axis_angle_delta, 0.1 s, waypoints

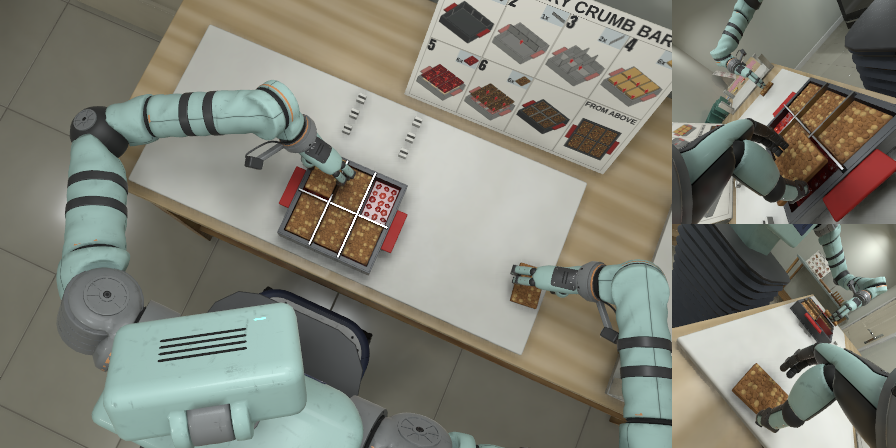R 404 -372 53, 0 0 -100, -11 99 0, 57, tips 13 5 104, 17 74 105, 3 74 105. L 431 56 82, 0 0 -100, 0 100 0, 45, tips 13 -11 104, 17 -68 105, 3 -68 105. Base. Camera 181 -77 1112, 16 7 -98, 41 -91 0

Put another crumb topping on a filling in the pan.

right position: 0.0 0.1 0.1; gripper: 5.8; thumb: 0.0 0.0 0.0; index: 0.0 0.0 0.0; middle: 0.0 0.0 0.0
left position: -0.1 0.0 0.0; gripper: 3.1; thumb: 0.1 -1.4 -0.2; index: 0.0 1.0 -0.1; middle: 0.0 0.6 -0.1
base: 0.0 0.1 0.1
